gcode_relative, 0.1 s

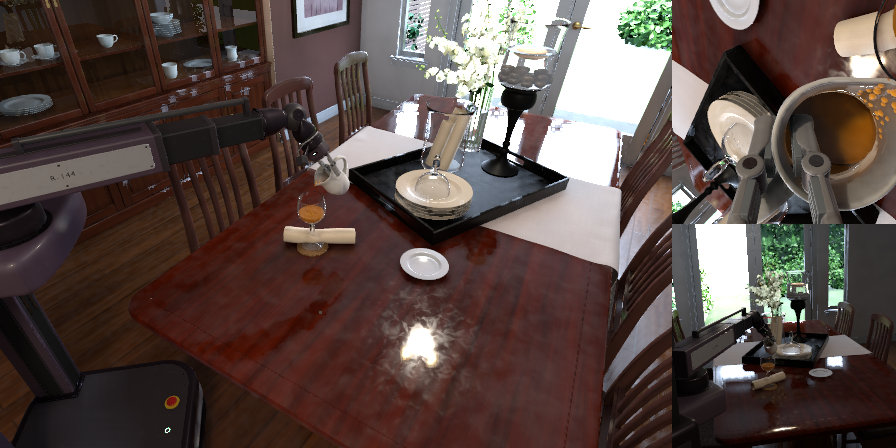R 793 213 252, 54 -24 -81, -72 37 -59, 8. Camera 609 -816 819, 15 80 -58, 98 -18 1

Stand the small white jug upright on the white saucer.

G91 G1 X4.2 Y2.0 Z-3.3 A-1.7 B3.2 C0.0 S0.0
